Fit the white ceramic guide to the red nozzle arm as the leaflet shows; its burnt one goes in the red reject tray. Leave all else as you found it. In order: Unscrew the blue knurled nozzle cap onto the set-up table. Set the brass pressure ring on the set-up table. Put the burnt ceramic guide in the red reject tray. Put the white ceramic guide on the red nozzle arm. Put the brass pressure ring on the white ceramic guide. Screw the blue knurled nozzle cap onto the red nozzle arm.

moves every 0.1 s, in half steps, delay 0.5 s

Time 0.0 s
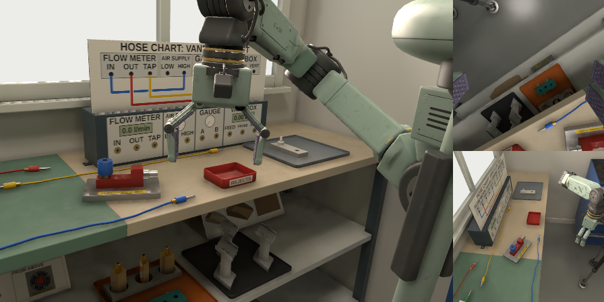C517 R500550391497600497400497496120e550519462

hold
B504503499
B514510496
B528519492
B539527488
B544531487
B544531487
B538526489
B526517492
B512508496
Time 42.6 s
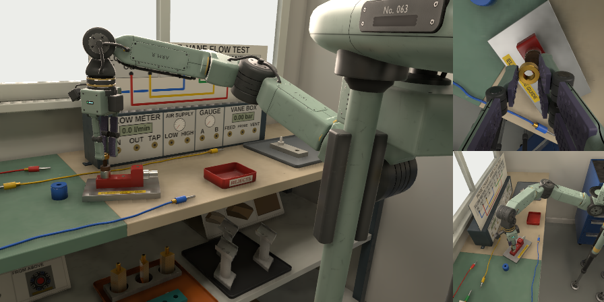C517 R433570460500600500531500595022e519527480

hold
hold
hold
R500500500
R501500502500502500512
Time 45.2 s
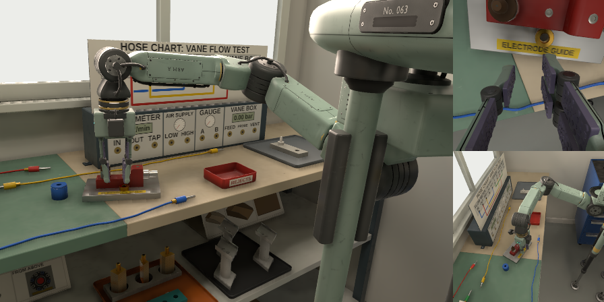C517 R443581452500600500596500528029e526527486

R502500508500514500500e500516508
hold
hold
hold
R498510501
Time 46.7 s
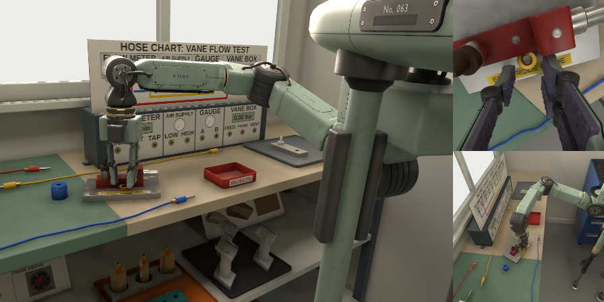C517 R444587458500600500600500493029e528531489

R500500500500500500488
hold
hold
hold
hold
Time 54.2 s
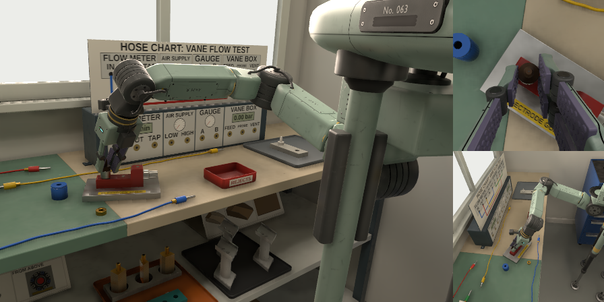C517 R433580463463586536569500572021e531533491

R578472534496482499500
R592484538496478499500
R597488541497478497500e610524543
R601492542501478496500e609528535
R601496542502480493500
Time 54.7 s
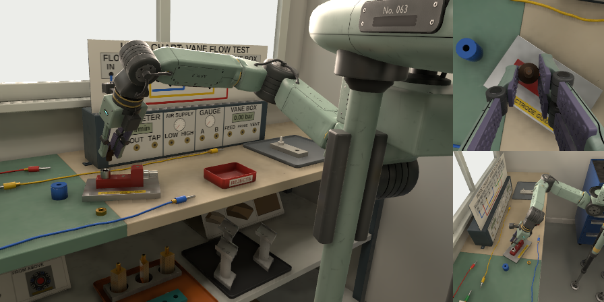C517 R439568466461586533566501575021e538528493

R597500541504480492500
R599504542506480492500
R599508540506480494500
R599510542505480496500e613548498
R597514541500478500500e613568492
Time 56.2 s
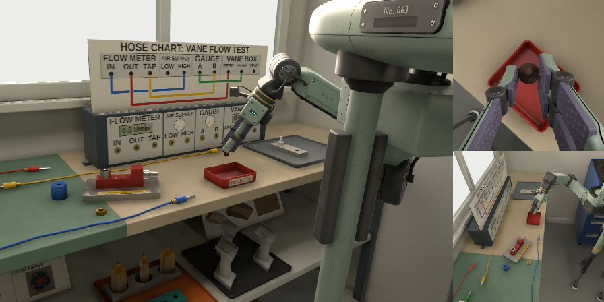C517 R509576495449586509517500599021e619566496

hold
R500510500
R500522500
R500528500
R500528500
R500526500
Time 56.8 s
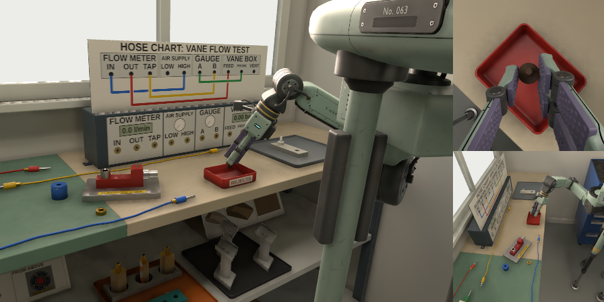C517 R510582495449585508516500599021e622571494

R500524500
R500514500
hold
hold
R502500499499500498512
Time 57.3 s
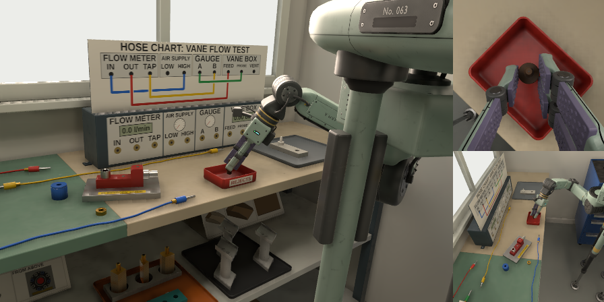C517 R510588495449585508516500599021e623575493

hold
R500500500500500500500
hold
hold
hold
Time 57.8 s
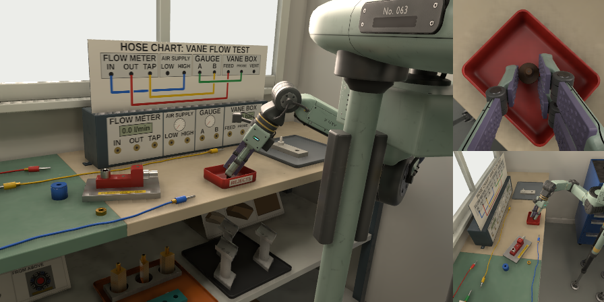C517 R510590495449586508516500599022e623576492

R500488500
R500468500
R501444502e485468513
R501424504
R507416515501504497500
R516420533506512492500
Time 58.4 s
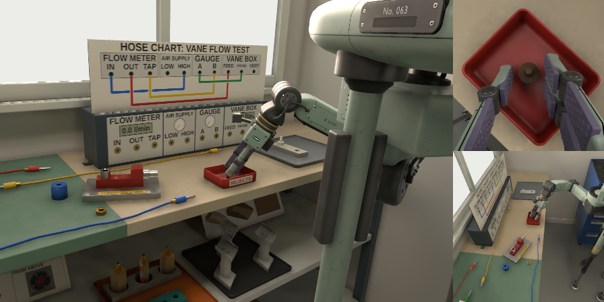C517 R510590495449586508516500599034e623576492

R527432554508518487500
R539456572512524484500
R545478584514528483500
R550490591514532483500
R550494593510532484500
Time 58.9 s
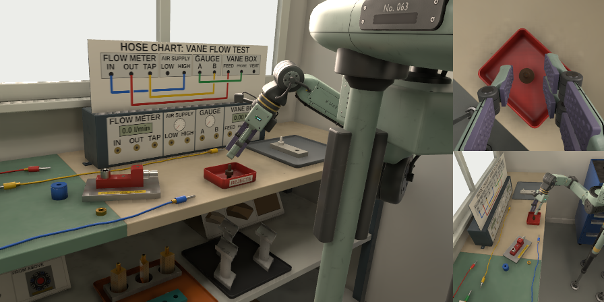C517 R511573498450586510519499598034e620562496

R553496596508532487500e504474492
R554498598507530489500e505486494
R553500596504530492500
R554500598499530496500
R553502595493528498500
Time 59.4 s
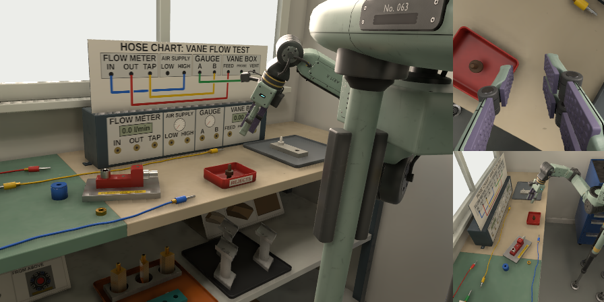C517 R522564518468590529540485590034e623548494

R553504596488528495500
R550506593482526495500e472470511
R547506590477526495500e462458512
R544506581475524493500e449464518
R540506575473522494500e436464522
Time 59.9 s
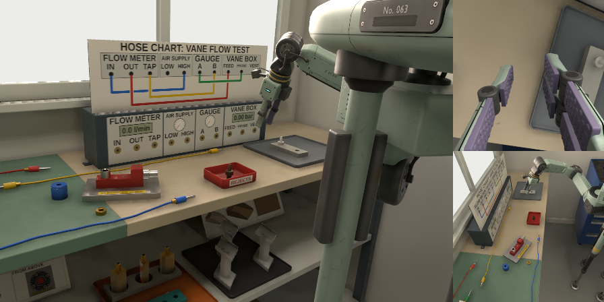C517 R536563543483592536561481577034e623545493

R537510570471522494500e422466524
R535520565473520494500e417482524
R529540552479516494500
R520552536486510496500
R507550517
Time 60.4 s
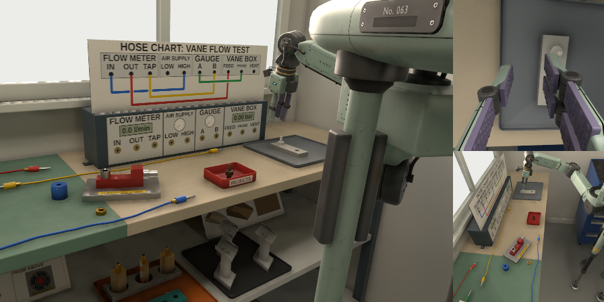C517 R549565566495598519577492563034e611537497

R502536506
hold
R500504500500500500500
hold
hold
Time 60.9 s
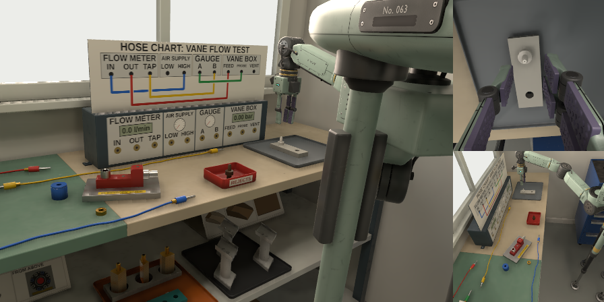C517 R556573580500600500585500553034e596537503

R496512493
R493524485
R493532485
R496534489
R498534494
R499534498
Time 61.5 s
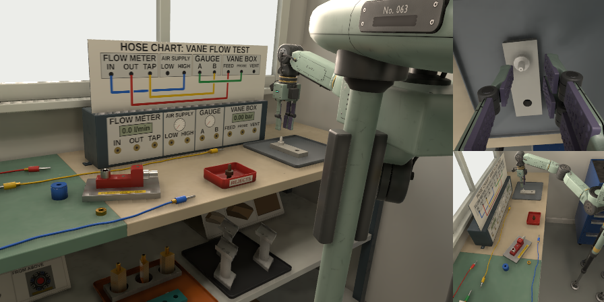C517 R556576580500600500585500553034e597539503

R500530500
R500524500
R500514500
hold
hold
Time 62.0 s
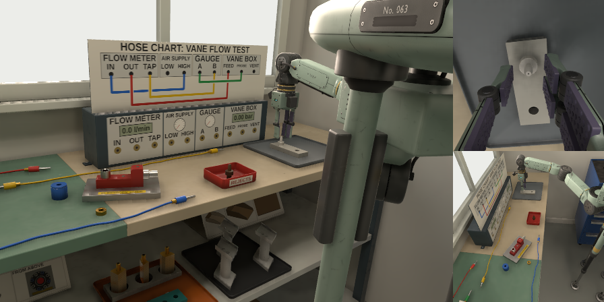C517 R555585577500600500585500553034e602543502

R500500500500500500484
hold
hold
hold
hold
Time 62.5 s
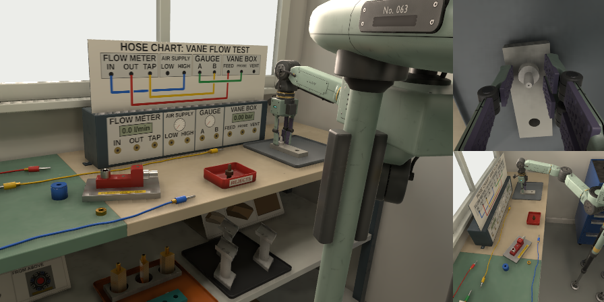C517 R555589577500600500585500553034e603545502

hold
hold
hold
R500478500
R497454499
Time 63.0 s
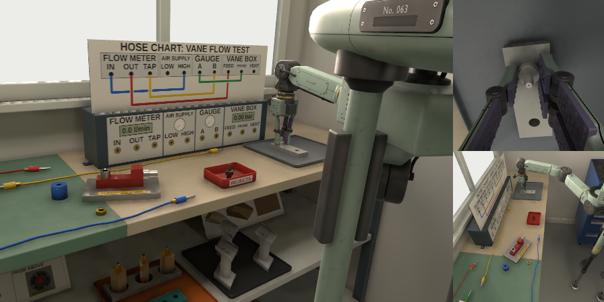C517 R555589577500600500585500553021e603545502

R492436494504500501500
R483434486509498501500
R465440469516494503500
R445448452525492507500
R431460442532490509500
R425468435533488511500
R422474432530486509500e529500487
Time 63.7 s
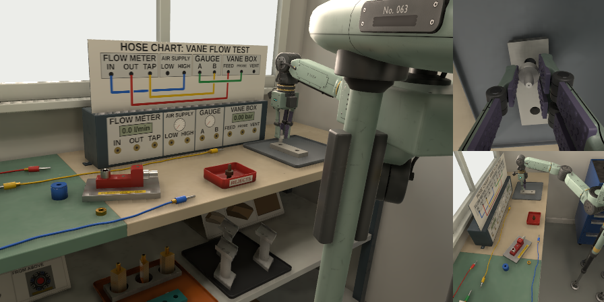C517 R554580576500600502585499553021e602539501

R417478428526486511500e520498490
R415482428522486510500e505496496
R414484426518486509500
R416488426513486508500
R416490426509486510500
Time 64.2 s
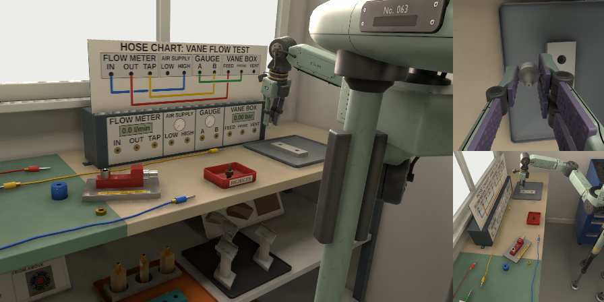C517 R538568562493596527580490559021e614535496

R415494424507484508500
R415496424504484507500
R413496424500484508500
R413498424498484507500
R416500426495484506500
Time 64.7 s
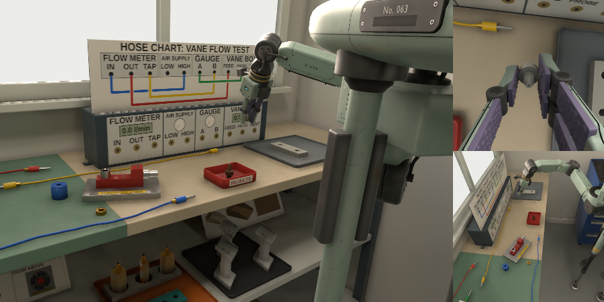C517 R516564543481589542574485566021e611533496

R415500424495484506500
R418500425495486504500e429498516
R415502422492486500500
R415504422491484499500
R415504424491484497500
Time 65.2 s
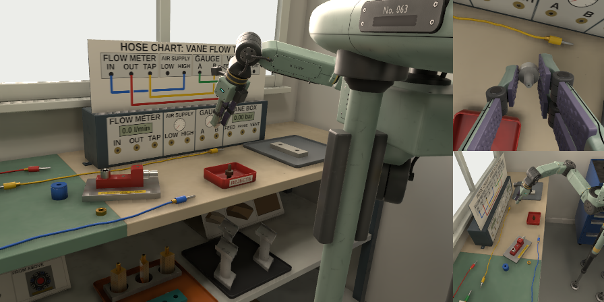C517 R494563523470586540564488576021e599531500

R420502425489486493500
R417502423488486489500
R417504421487486485500
R419504423486486481500
R419504423485486478500
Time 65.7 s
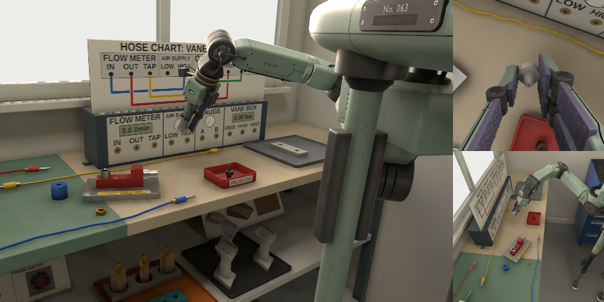C517 R472563503464588530554493584021e577529502

R422504426485486473500
R423506428484488469500
R431508434485488471500
R446522448489490478500
R464536465493494485500
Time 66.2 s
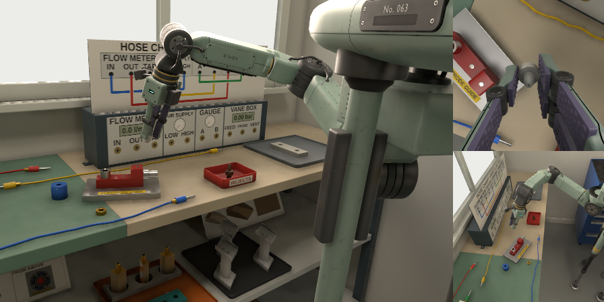C517 R450564483474595515542497591021e547526497

R480542483495498491500
R492536494
R499522498
hold
hold
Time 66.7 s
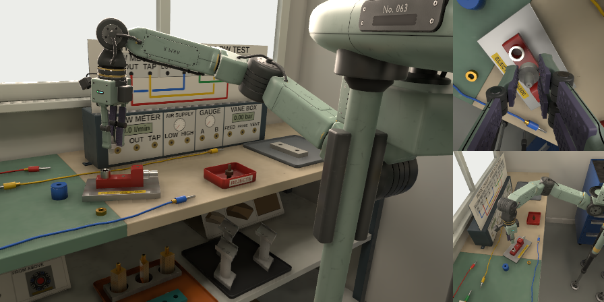C517 R433568466498600501532500595021e519529481

hold
R501500502
R501504502
R500506500
R500508500
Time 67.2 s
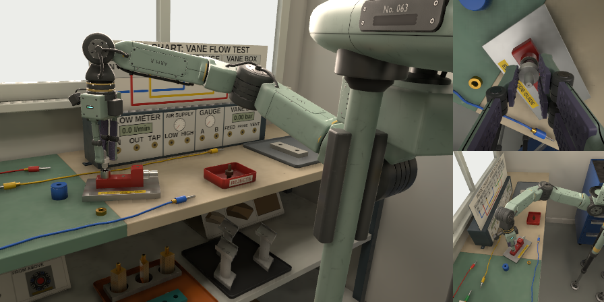C517 R431574465500600499532501595021e518531482

R500508500
R500510500
R500510500
R500510500
R498512501
R498510501
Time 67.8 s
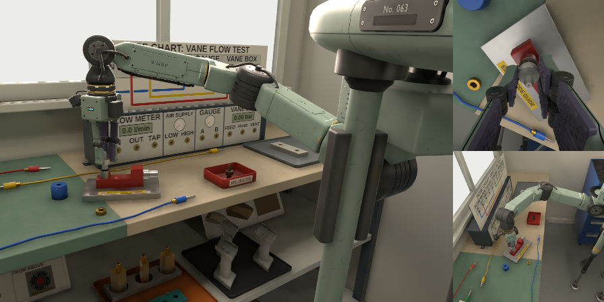C517 R431576465500600499532500595021e518532482

R498510501e499512503
R498510501
R498508501
hold
hold
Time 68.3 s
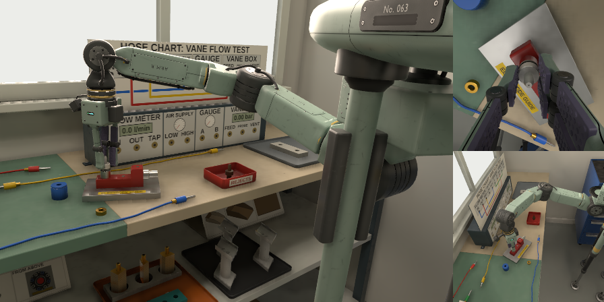C517 R431578465500600499532501595021e518533482

R499504503500500500513
hold
hold
hold
hold
hold
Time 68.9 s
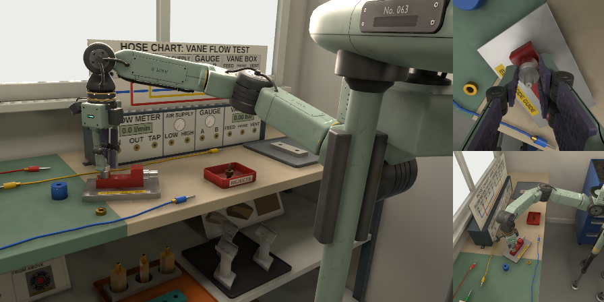C517 R431579465500600499532501595022e518535483

R500488500
R501470497
R501454491501496502500
R505444482502488499500
R507452468502478499500
R508474453500472500500
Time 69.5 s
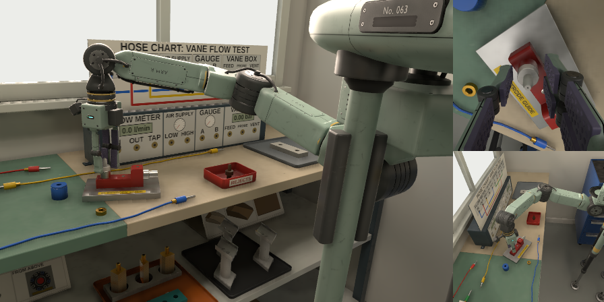C517 R431580465500600499532501595034e518534483

R513496448500468500500
R512504444500464500500
R512504446500464500500
R512506444499466498500
R512514446499466498500
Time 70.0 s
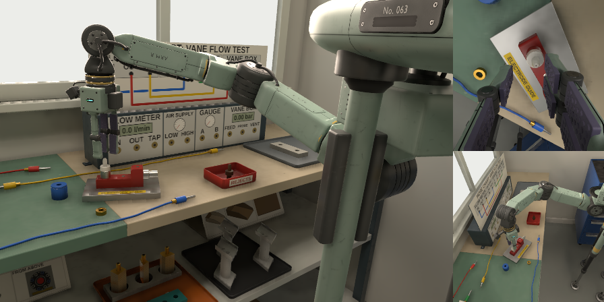C517 R432568460500600500521500598034e518529480

R510526446500466500500
R511544455498470501500
R507562468498480501500
R503564484500490500500
R500550494
